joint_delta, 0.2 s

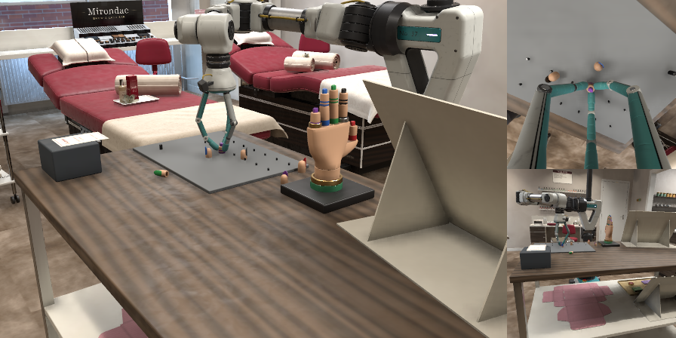R joints 113 76 -108 114 -87 87 -50, 432 -331 886, 0 0 -100, -5 -100 0, 12, tips 0 -14 198, 10 6 198, -10 5 198. Torso joints 280. Base. Camera 1196 757 1285, -59 -74 -33, -78 63 -2

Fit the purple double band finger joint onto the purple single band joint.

R513498498500508509501488t500512496i486491494m515490494 T501 B500500500
